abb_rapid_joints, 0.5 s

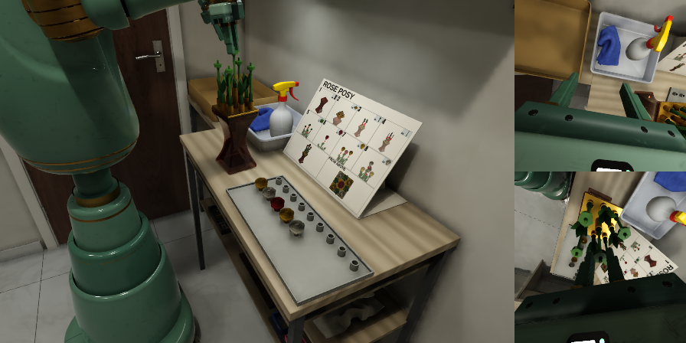R joints 103 11 -93 90 133 -117 -7, 450 -26 1189, 9 -13 -99, 82 57 0, 20. L joints 84 48 -75 94 101 -98 68, 566 262 1162, 38 -4 -93, -12 -99 0, 70. Torso joints 458. Base. Camera -7 -906 1393, 45 72 -53, 85 -52 1
T_ROB_R: MoveAbsJ [103.2,11.4,-93.1,90.0,133.1,-117.5,-7.2], vmax, fine, tool0;
T_ROB_R: g_MoveTo 20.2;
T_ROB_L: MoveAbsJ [83.8,47.5,-74.6,94.2,100.8,-98.2,68.5], vmax, fine, tool0;
T_ROB_L: g_MoveTo 70.3;
Set_torso [458.1];
Set_base [0.0,0.0,0.0];

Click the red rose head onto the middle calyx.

T_ROB_R: MoveAbsJ [103.3,11.3,-93.1,90.1,133.1,-117.4,-7.0], vmax, fine, tool0;
T_ROB_R: g_MoveTo 31.2;
